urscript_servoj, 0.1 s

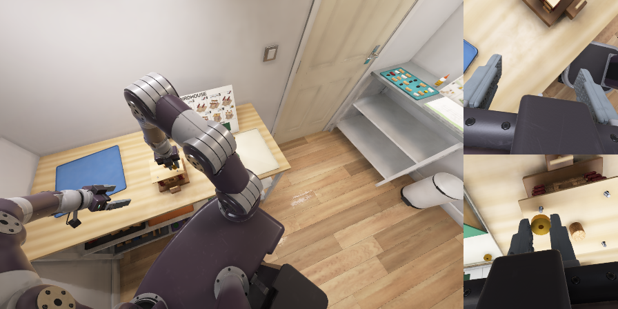R joints -2 32 26 101 0 22 -143, 431 -179 181, 0 0 -100, 57 82 0, 25. L joints -3 31 41 74 46 42 -122, 491 61 209, 2 -48 -88, -100 -4 0, 94. Torso joints 881. Base. Head -52 59. Camera -15 -54 892, 32 -41 -85, -79 -61 0
servoj([-0.0280, 0.5582, 0.4515, 1.7541, -0.0084, 0.3766, -2.4997]) # right
rq_move(188) # right
servoj([-0.0487, 0.5345, 0.7132, 1.2860, 0.7954, 0.7307, -2.1237]) # left
rq_move(1) # left
set_torso([0.881])
set_base([0.000, 0.000, 0.0000])
set_head([-0.9154, 1.0215])

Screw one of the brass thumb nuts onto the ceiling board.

servoj([-0.0280, 0.5458, 0.4511, 1.7572, -0.0085, 0.3861, -2.4997]) # right
rq_move(255) # right
servoj([-0.0487, 0.5203, 0.7068, 1.2950, 0.7863, 0.7387, -2.1115]) # left
set_torso([0.875])
set_base([0.000, 0.000, 0.0003])
